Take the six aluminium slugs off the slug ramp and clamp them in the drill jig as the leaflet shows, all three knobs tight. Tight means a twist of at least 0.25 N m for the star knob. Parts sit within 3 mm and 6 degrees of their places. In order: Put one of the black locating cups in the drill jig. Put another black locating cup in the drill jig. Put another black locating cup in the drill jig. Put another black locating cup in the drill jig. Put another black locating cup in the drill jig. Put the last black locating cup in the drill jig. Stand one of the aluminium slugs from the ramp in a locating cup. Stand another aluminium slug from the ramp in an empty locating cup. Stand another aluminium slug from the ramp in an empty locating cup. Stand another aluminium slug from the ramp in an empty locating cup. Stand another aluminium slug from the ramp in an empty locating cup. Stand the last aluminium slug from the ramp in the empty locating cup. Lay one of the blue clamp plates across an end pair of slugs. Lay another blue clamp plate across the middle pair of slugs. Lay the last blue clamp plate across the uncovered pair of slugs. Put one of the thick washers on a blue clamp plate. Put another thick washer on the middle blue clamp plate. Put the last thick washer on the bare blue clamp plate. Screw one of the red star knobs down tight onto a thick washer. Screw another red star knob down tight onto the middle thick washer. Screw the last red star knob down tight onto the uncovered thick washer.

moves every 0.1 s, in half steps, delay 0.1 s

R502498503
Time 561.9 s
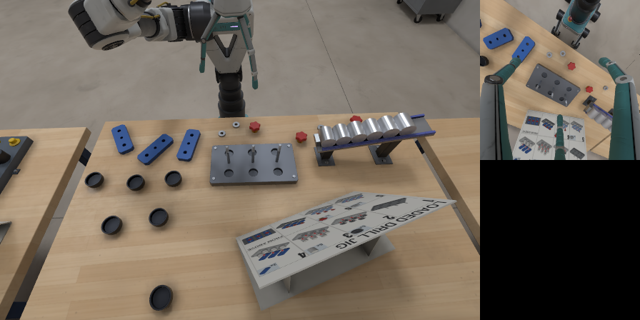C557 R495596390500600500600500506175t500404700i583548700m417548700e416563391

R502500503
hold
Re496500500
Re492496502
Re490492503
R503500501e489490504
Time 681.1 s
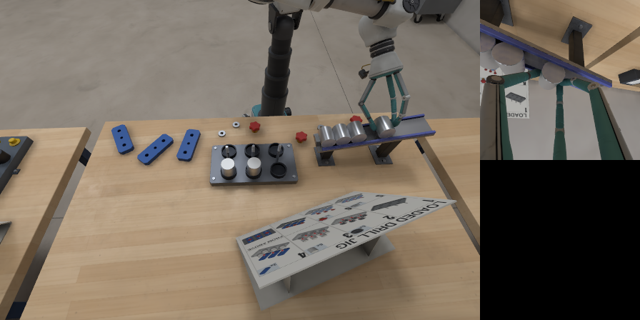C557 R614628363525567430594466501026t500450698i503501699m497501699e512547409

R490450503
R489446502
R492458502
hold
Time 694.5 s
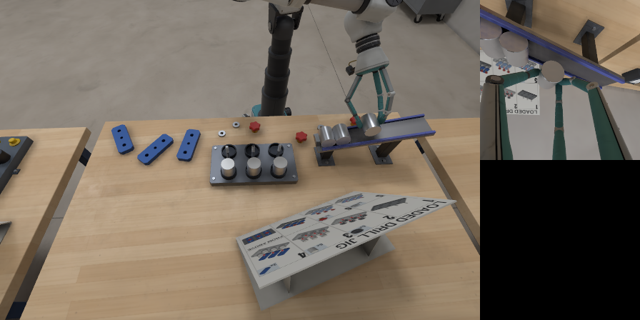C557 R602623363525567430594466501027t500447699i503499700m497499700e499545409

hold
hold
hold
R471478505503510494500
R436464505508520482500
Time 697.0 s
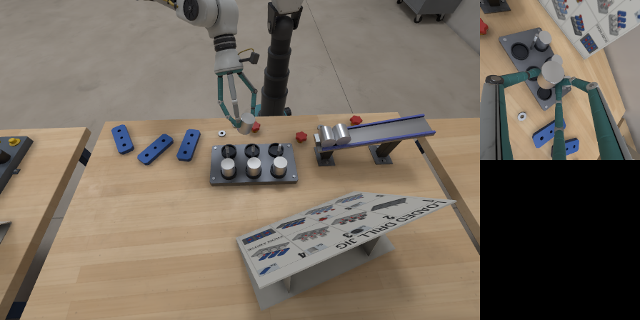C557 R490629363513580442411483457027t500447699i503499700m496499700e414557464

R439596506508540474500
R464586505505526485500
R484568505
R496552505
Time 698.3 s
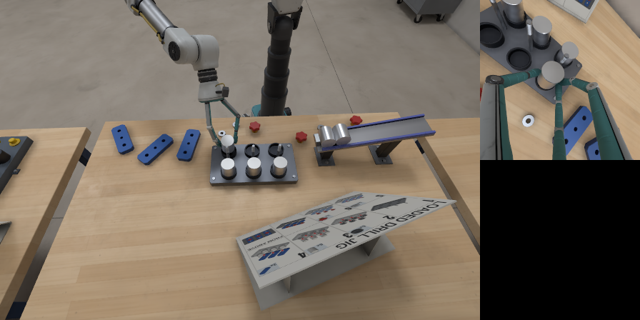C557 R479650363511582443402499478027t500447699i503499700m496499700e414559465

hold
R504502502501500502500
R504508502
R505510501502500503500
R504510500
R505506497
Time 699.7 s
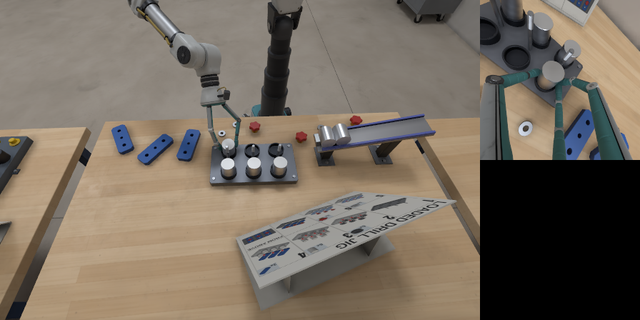C557 R479655363512575434402497479027t500448699i503499700m496499700e413560466

hold
hold
hold
hold
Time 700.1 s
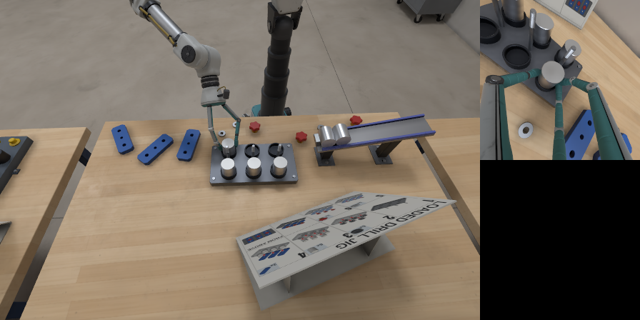C557 R479656363512571431402497479026t500448699i503499700m496499700e413560467

R504500502t500483500i503504500m498504500
Rt500481499
Rt500481499
Rt500495500
Rt500504501
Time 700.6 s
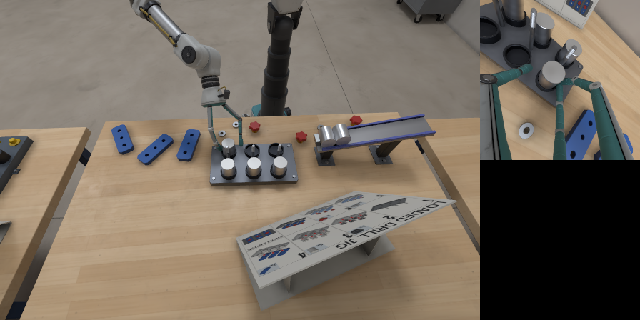C557 R479656363512571431402497479044t500428698i506503700m494503700e413560467

Rt500506501
Rt500505501
hold
hold
R497490502
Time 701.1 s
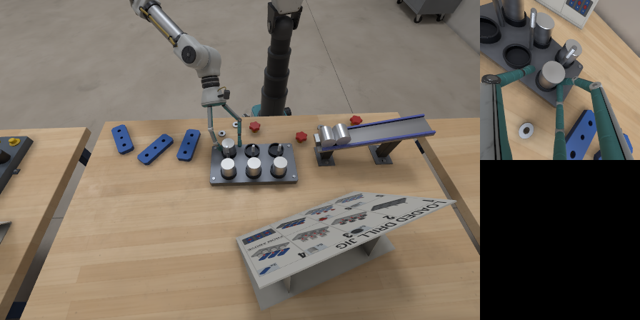C557 R479656363512571431402497479040t500435700i506503700m494503700e413560467

R494482501
R496458500
R501438502
R510422501
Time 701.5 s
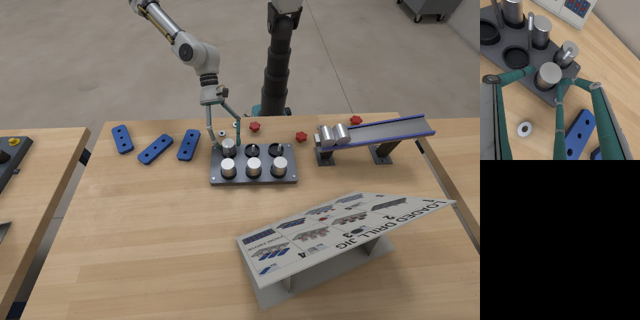C557 R479652363512571431402497479039t500435700i506503700m494503700e412559469

R522420501499496503500
R554424501497482515500
R586434501494468529500
R618444504491450544500e526504437
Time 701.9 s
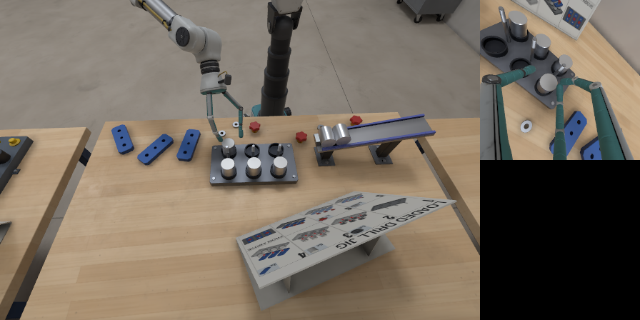C557 R485640363513571431404491472039t500435700i506503700m494503700e412558468

R640452507486436556500
R646458505485426566500
R645462504484420572500
R641466499481418576500
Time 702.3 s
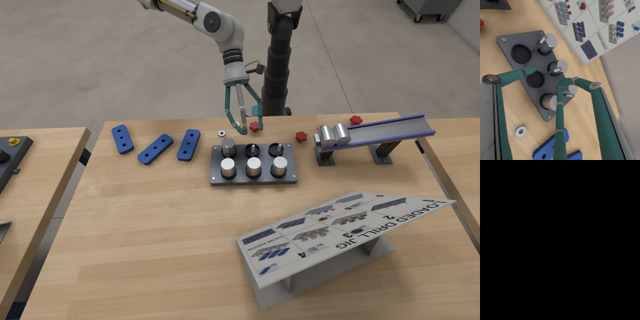C557 R504634364515571431423464447040t500435700i506503700m494503700e417559458

R636468500480416577500
R633472502478414578500e570488409
R630472501478414578500e578482411
R626472501476414579500
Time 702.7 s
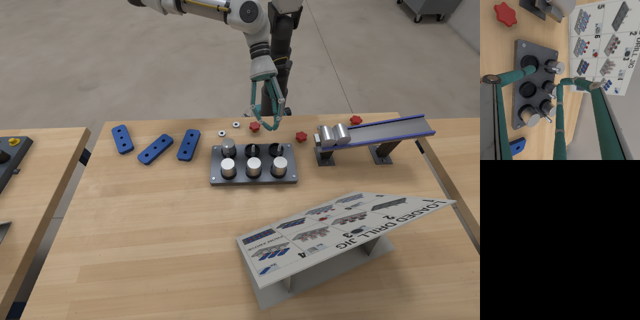C557 R527629363518569430482433428040t500435700i506503700m494503700e431559439

R626472501476414579500
R626472501476416579500
R629468499476416579500
R633466499473418578500
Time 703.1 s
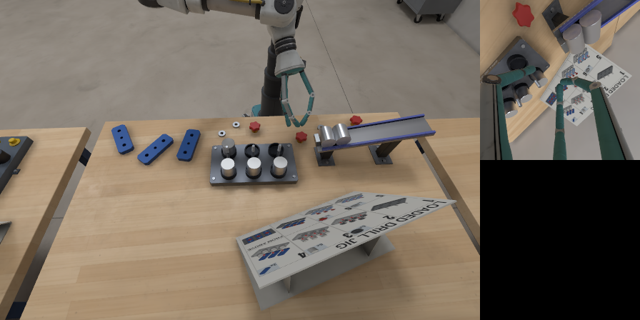C557 R547625363521569430543429443040t500435700i506503700m494503700e446554426

R638462499472420576500
R642464501473424573500e631436438
R642468501476430567500e636438447
R637480501479442556500
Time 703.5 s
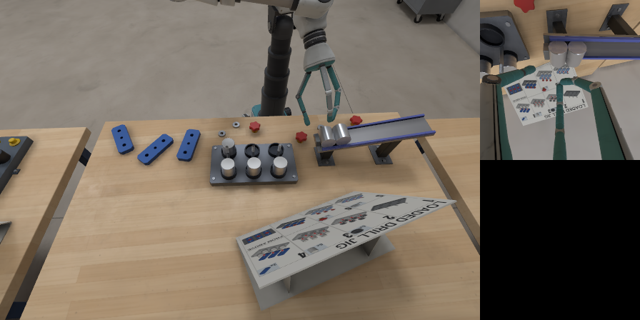C557 R569620363524567430584450480040t500435700i506503700m494503700e467545415

R621494502485456541500
R587518503490472527500
R553534504
R525534504
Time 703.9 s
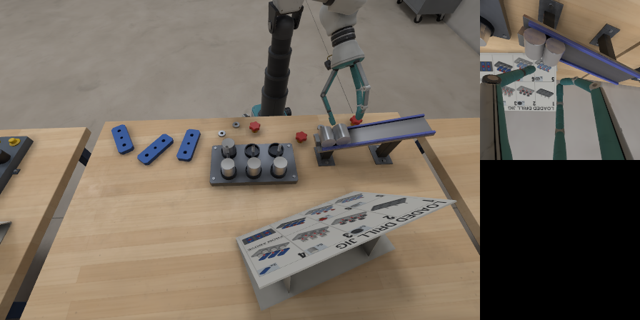C557 R585621363525567430594466501040t500435700i506503700m494503700e483542411

hold
hold
hold
hold
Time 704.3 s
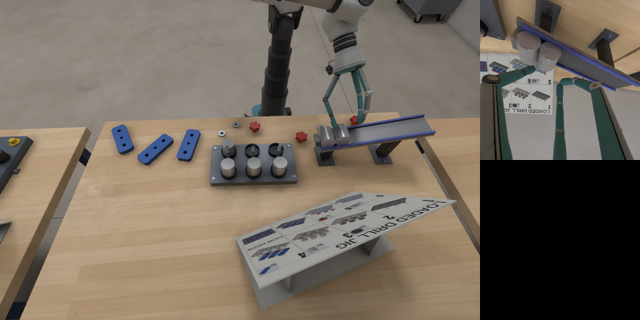C557 R586624363525567430594466501040t500435700i506503700m494503700e485543411

R504512502
R508526502
R510534501
R512532500
R512524500
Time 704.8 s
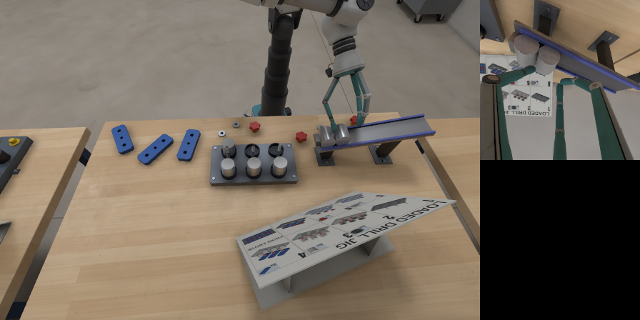C557 R587628363525567430594466501040t500435700i506503700m494503700e486546410

R514520504
R518518503
R524518505
R529518502t500502500
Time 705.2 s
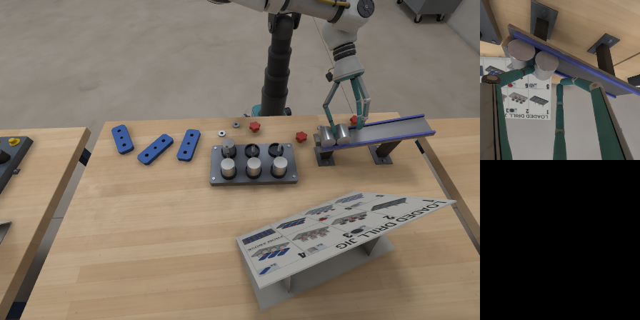C557 R589631363525567430594466501040t500434699i506503700m494503700e489548409

R531514501t500502500
R524508502t500503500
Rt500504501
hold
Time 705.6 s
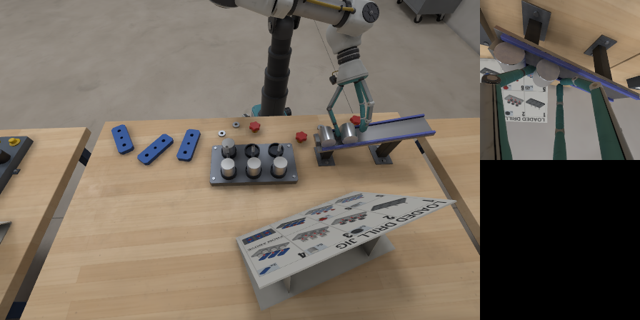C557 R593634363525567430594466501039t500435699i506503700m494503700e493549409

Rt500502501
Rt500499500
Rt500497499
Ri497498499m504498499
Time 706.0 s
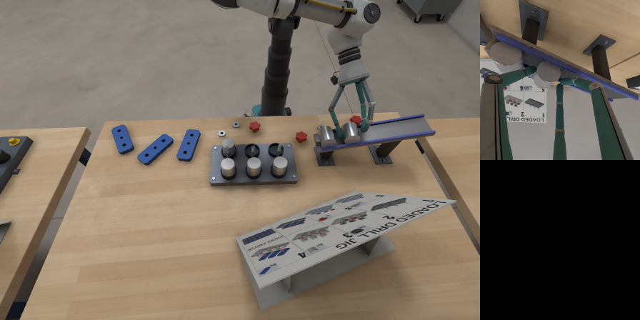C557 R593634363525567430594466501039t500436700i506503700m494503700e493550409

Rt500503500i494497498m506497498
R501496502499502498500t500515500i484491492m516491492
Rt500526499i473485485m527486485
R504498502500500500500t500529497i466483480m534484480
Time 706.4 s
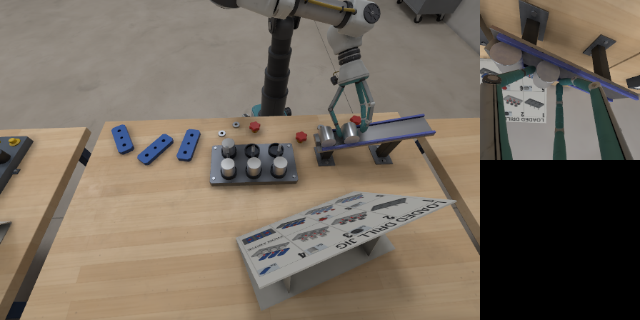C557 R593634363525567430594466501033t500439700i505500699m496499699e493550409

R504498502500500500500
Rt500528496i462482479m538482479
hold
hold
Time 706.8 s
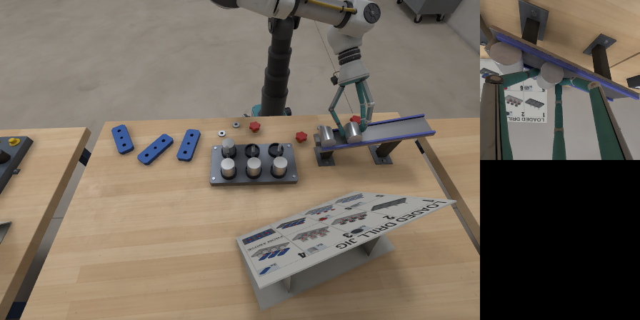C557 R593634363525567430594466501028t500447699i504499699m497498698e493550409

R500492500i461481478
R498484501t500527497
R496472500
R494460501
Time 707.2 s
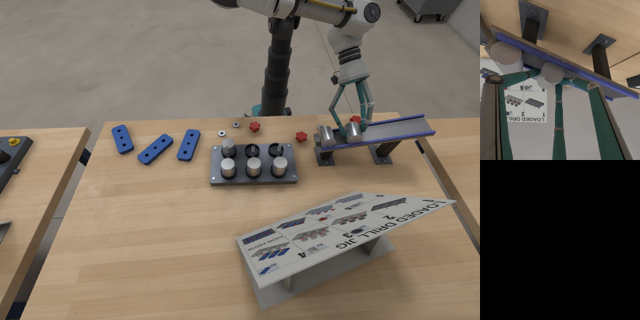C557 R593633363525567430594466501027t500447699i504499700m498498699e492549409

R492450502
R491446505
R495456503
R498472504
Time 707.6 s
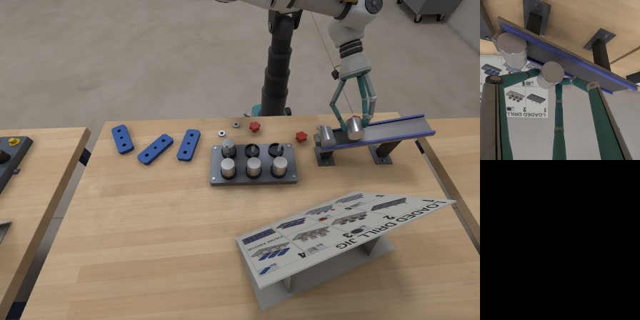C557 R592626363525567430594465501027t500447699i504499700m498498699e490544410

hold
hold
hold
R479468503506512490500
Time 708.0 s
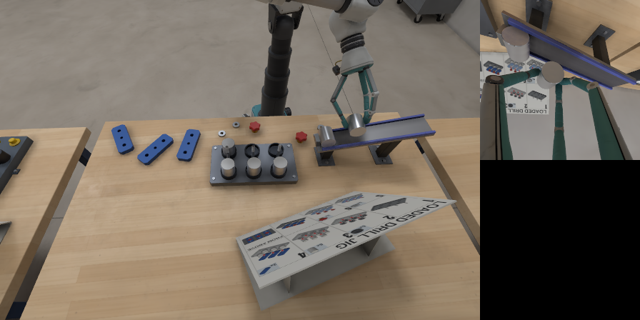C557 R591624363525567430594465501027t500447699i504499700m498498699e490544410

R451442503511528475500
R410434504522548457500
R377450507527562443500
R361480507532574435500
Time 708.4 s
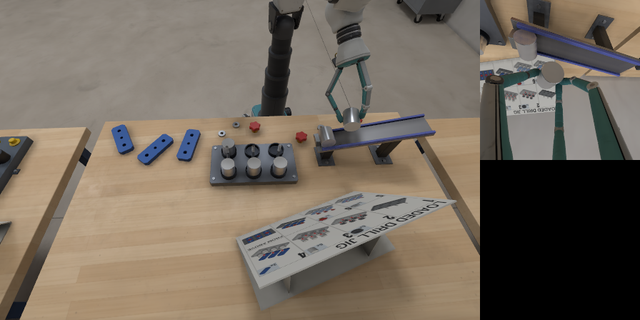C557 R581616363523569431584450479027t500447699i504499700m498498699e477543412

R358502506533580430500
R368516503532586428500
R375522500531590426500
R380522500531592426500
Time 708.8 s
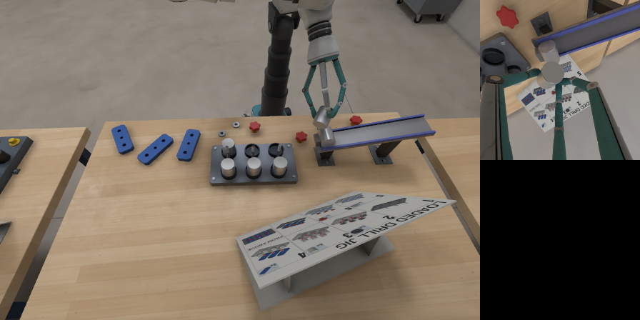C557 R558618363521573435542433439027t500447699i504499700m498498699e456550420

R378522501531594426500
R378524501531596429500
R378526501529596430500
R377530504527598431500
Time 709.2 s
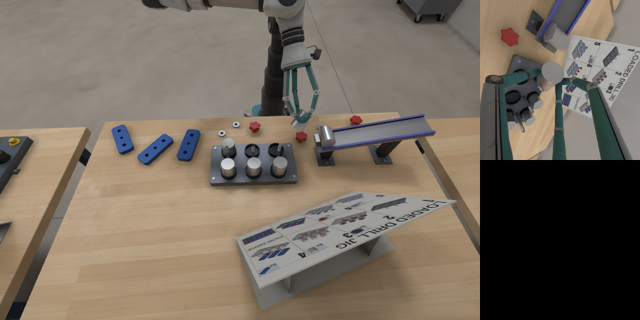C557 R541622362518576438487439422027t500447699i504499700m497498699e444556427

R376532505528598433500
R371538508525596435500
R371546508524594438500
R376562509521586444500
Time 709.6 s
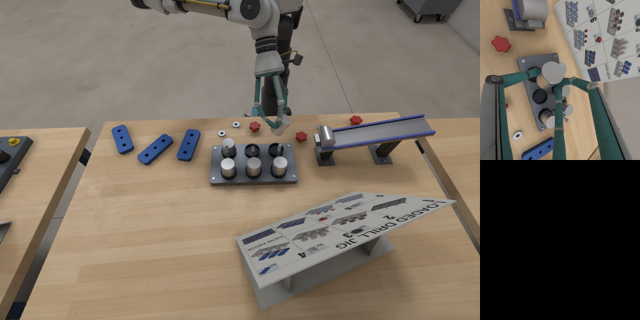C557 R519629363514580442426469441027t500447699i504499700m497498699e429561442

R389572509518576451500
R413578506512558465500
R439576503508538477500
R465568504505520488500e492504514
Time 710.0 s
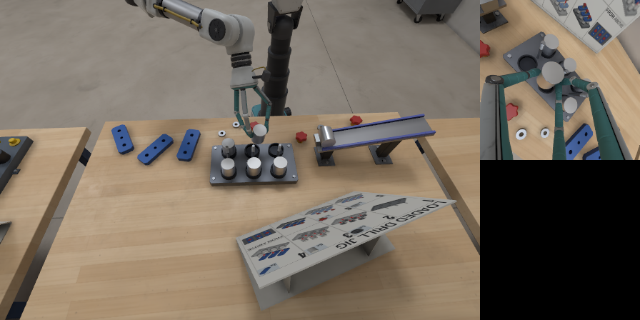C557 R503642363511582444405492470027t500447699i504499700m497498699e422563451

R484558505e495506507
R493536504
hold
hold
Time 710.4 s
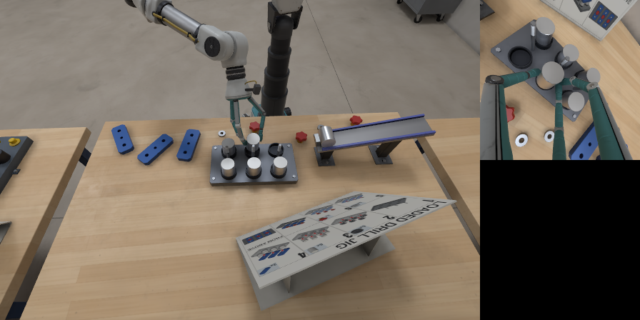C557 R500649363511582444404495473027t500447699i504499700m497498699e422563451

hold
hold
R504502502498500501500
R503508501
R504510500496500500500
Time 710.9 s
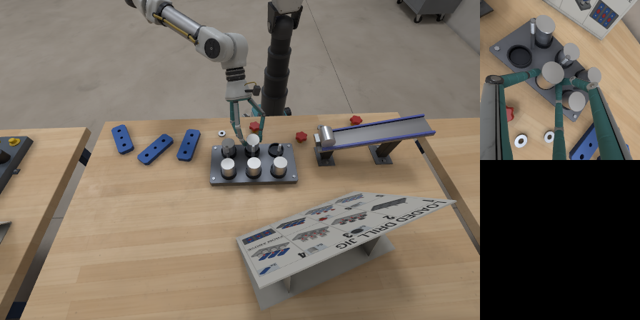C557 R500650363511582444404495473027t500447699i504499700m497498699e422564451

R503510498
R502506496
R502506492
R501508497493500500500
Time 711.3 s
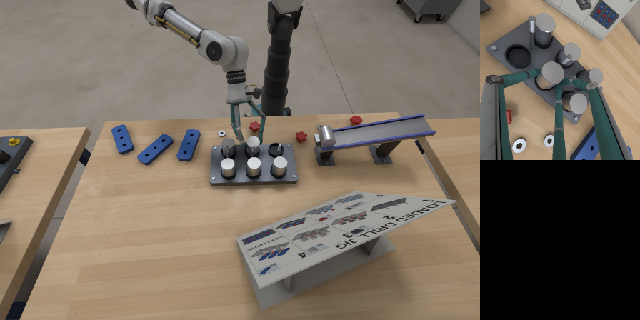C557 R500652362511581443404494473027t500447699i504499700m497498699e422564451

R502512503485500497500
R499516514479500496500
R499516519476500495500
R498516517479500496500
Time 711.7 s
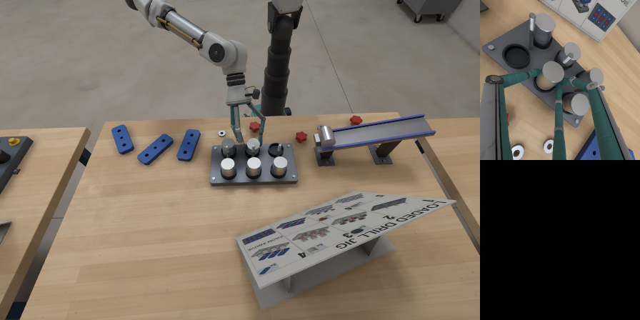C557 R500654362512577437404494474027t500447699i503499700m497498699e422565452

R501512513482500497500
R502506511
hold
hold
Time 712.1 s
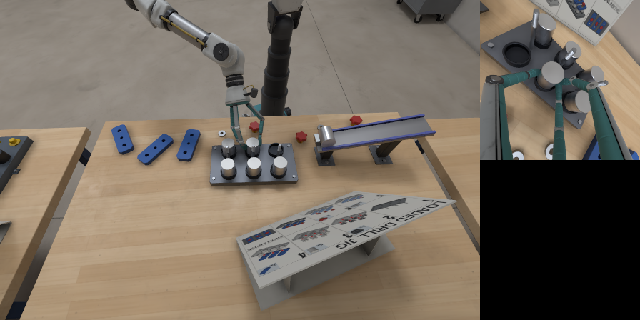C557 R500655363514570430404493474027t500447699i504499700m497498699e420566454

hold
hold
R502500503t500483500i502504500m497505500
Rt500481499
Rt500481499
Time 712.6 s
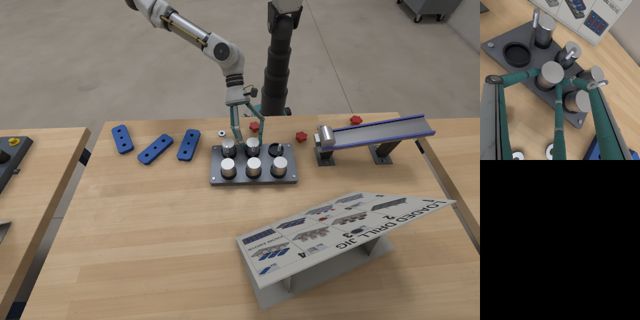C557 R500656364514570430404493474039t500434699i506502700m495501699e420567454

Rt500495500
Rt500504501
Rt500507501
R501498502
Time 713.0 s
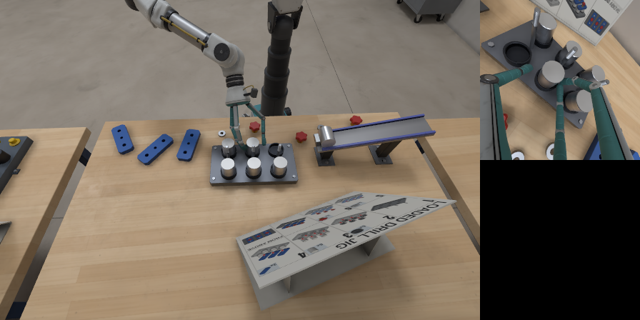C557 R500656364514571430404493474042t500431699i506503700m494503699e420567454

hold
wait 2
R498490501
R495480499
R496456500
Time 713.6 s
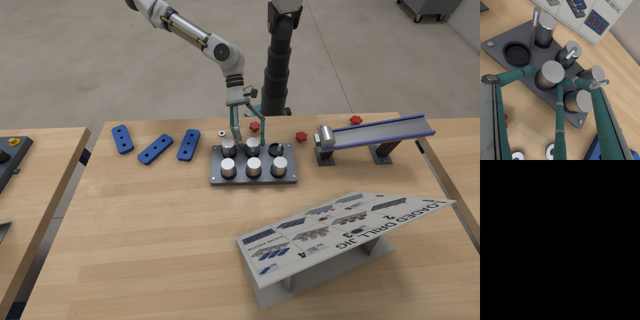C557 R500656363514571430404493474040t500434699i506503700m494503699e420566455

R504430502499498503500
R523400503497488511500
R540382502495476524500
R561380502490454543500
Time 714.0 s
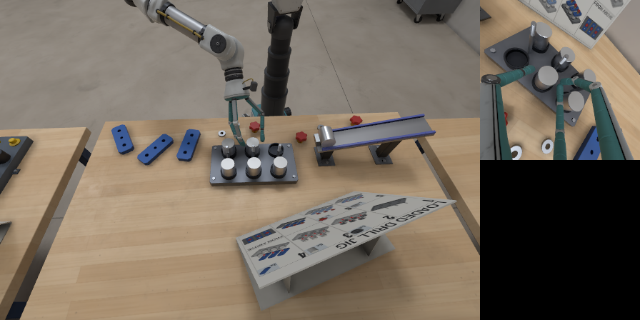C557 R501645363514570430405490472040t500434699i506503700m494503699e419563456

R579390501487434561500e518474464
R593410501485420574500e528480449
R602428501482412580500e540480437
R605448502479410584500
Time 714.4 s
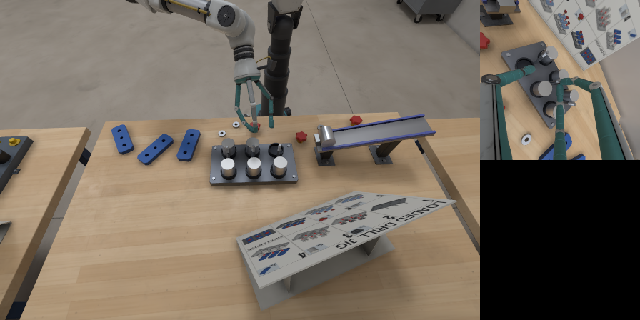C557 R513629363516570430427461444040t500434699i506503700m494503699e423560448

R603460503477408585500
R603472503476408586500
R605478502476408586500
R607484501476408586500
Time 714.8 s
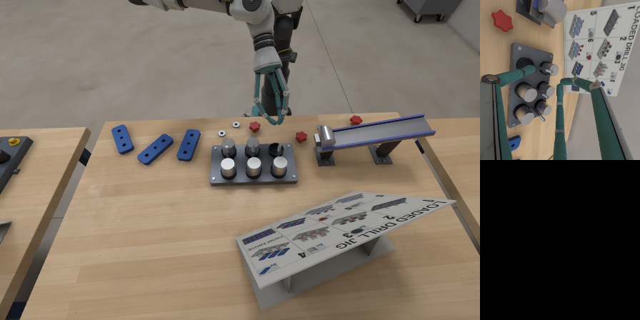C557 R529623363519569430485432429040t500434699i506503700m494503699e433558437

R607486501474408587500
R609490501473410585500
R614494501471410586500
R619494503470412584500e600456433
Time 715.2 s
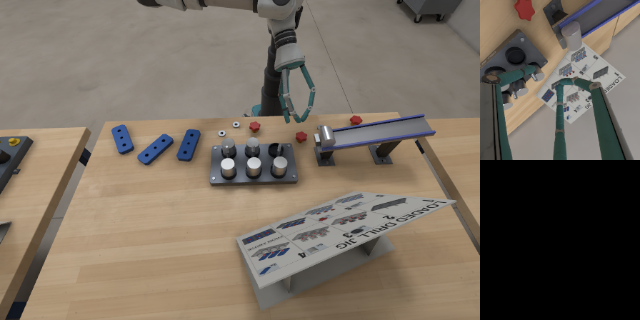C557 R546621363522568430550431448040t500434699i506503700m494503699e446554426

R627496503471416582500
R624502502476428570500
R615512503479442556500
R589526502486462536500
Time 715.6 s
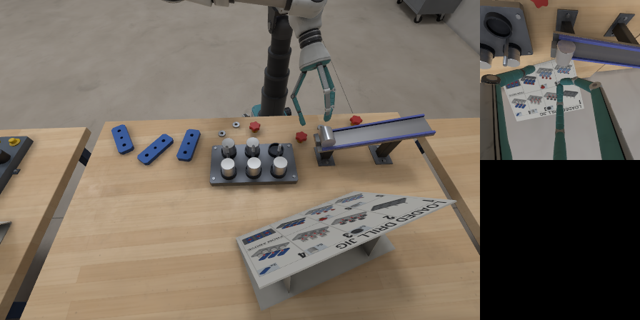C557 R563621363524567430586452484040t500434699i506503700m494503699e460548418

R559536503
R532530503
hold
R505504501500500500500
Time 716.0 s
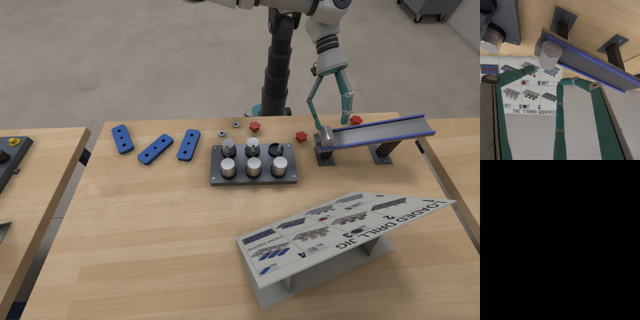C557 R575626363525567430594466501040t500434699i506503700m494503699e472548413

hold
R502498503
hold
R502500503
R504512502
R508524502
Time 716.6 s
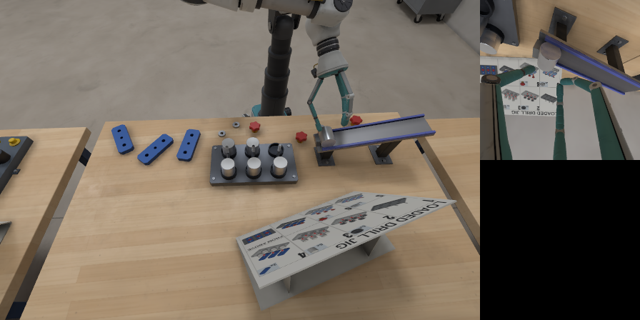C557 R575627363525567430594466501040t500434699i506503700m494503699e473549413

R510532501
R513532502
R512526500
R514520501
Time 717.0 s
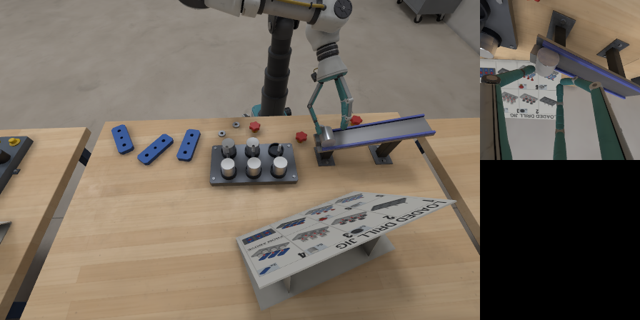C557 R576632363525567430594466501040t500434699i506503700m494503699e475552412

R517516502
R523514503t500503501
R530514504t500506501
R531512501t500507501
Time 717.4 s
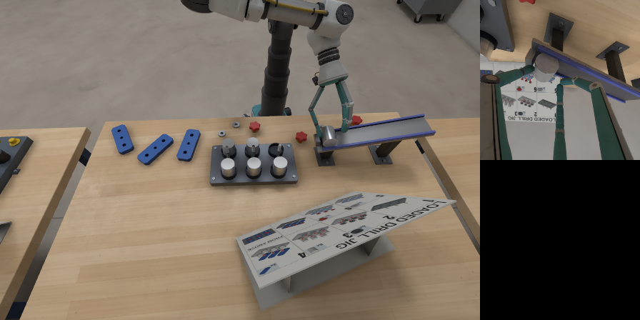C557 R579635363525567430594466501041t500434700i506503700m494503699e478553411

R524510502t500506501
Rt500503500
R506500503t500498499
Rt500494499
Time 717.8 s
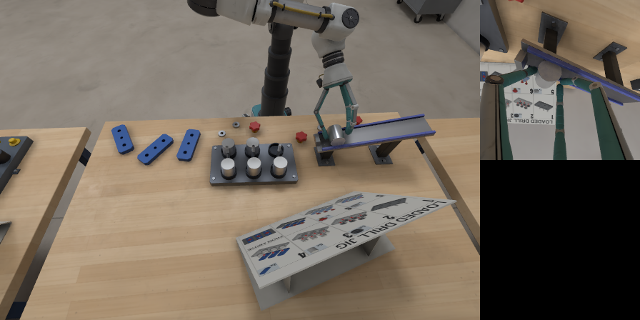C557 R582636363525567430594466501037t500440700i506503700m494503699e481554411

Rt500493499
hold
Rt500499500
Rt500504501
